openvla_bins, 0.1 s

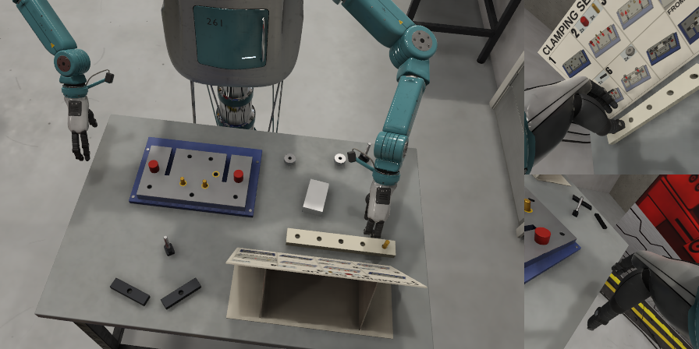R -487 -97 1306, -4 54 84, -3 84 -54, 96, tips 15 -12 123, 21 106 124, 4 106 125. L 276 127 1203, -4 55 84, 6 -83 55, 27, tips 15 -26 125, 21 -68 126, 4 -68 126. Base. Camera 1180, 4 -54 -84

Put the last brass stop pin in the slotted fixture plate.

128 128 128 128 128 128 255 128 128 128 128 128 128 128 128 128 141 134 129 129 125 123 72 128 128 128 128 128 128 128 128 128 128 128 128
